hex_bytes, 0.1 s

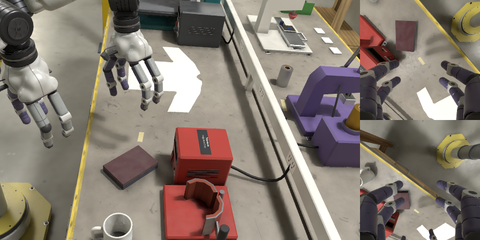R -319 736 799, 10 99 8, -71 2 71, 103, tips 30 -65 235, 29 64 235, -29 65 235, -29 -64 234. L -75 758 1023, 14 98 -12, -75 18 64, 129, tips 30 77 235, 29 -77 235, -29 -77 235, -29 78 235. Camera 1842, 8 64 76, 99 -12 0

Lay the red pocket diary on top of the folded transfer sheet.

8058077FD8008008007CD8008008008008008008008008008008008007358527B98337FF7E35C2800800800800800800800800800800800800
